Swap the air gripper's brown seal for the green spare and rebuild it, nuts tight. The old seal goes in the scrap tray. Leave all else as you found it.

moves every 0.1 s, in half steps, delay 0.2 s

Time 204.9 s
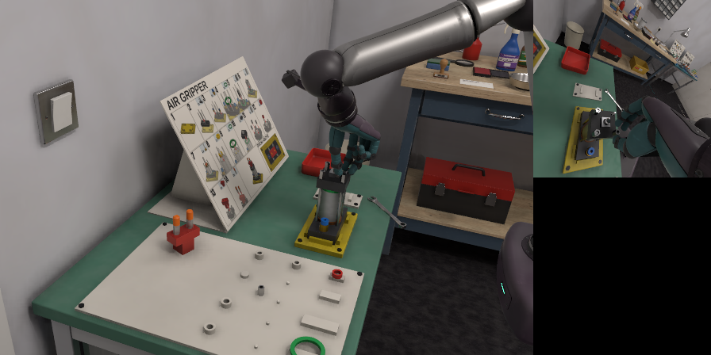C527 R546611469499600500583501556015t515532624i524561625m506562625r490540566l479539560e606527457

hold
Rt500504500i500495500m500494500
Rt500506500i500493500m500494500
Rt500506500i500493500m500499500
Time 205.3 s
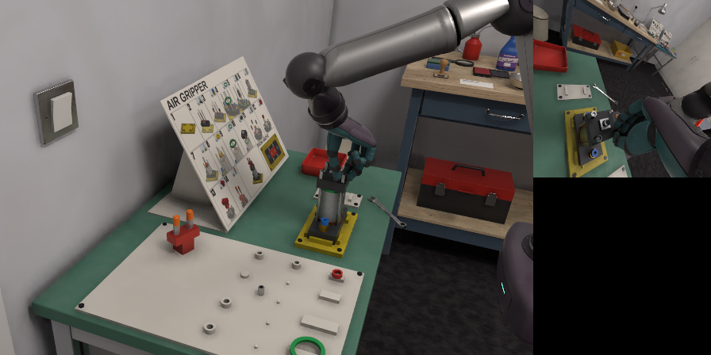C527 R546613469500600500590500543008t515534625i524557626m506557626r490540566l479539560e604528456

Ri500497499
R502500500t500504498i499496498m500497498
Rt501507496i498495497m499493497r500500497l500500498
R504500501500486500500t501507497l501500497
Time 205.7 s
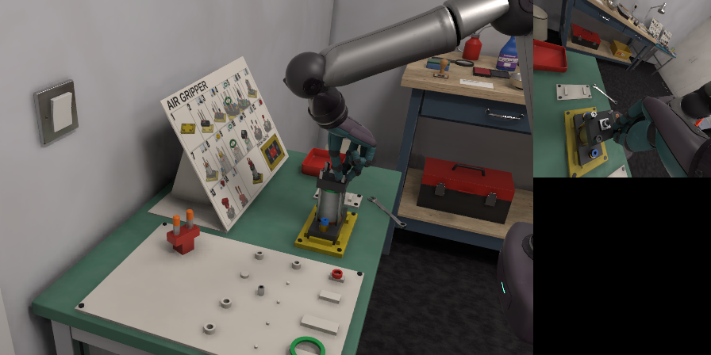C527 R546613469500600500590500543003t515538625i525555626m507556626r490540566l479539560e604528456

R504498501500446500500t501508497i498494498r500500497
R504498499500404500500m500497499r500500497l501501497
R504496499500372500500r500500497e579458468
R504498499500358500500t501509498l500500498
